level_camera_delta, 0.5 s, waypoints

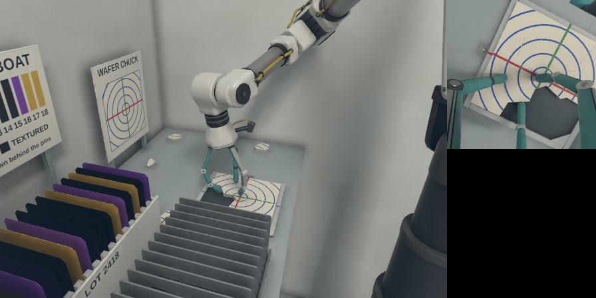R 31 512 745, 20 98 3, -35 10 -93, 56, tips 0 -34 200, 29 17 199, -30 17 199. Base. Camera 1337, 1 47 88, 100 -1 0

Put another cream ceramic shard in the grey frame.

R468481553500500500506t500497500i503501500m498501500 B500500500
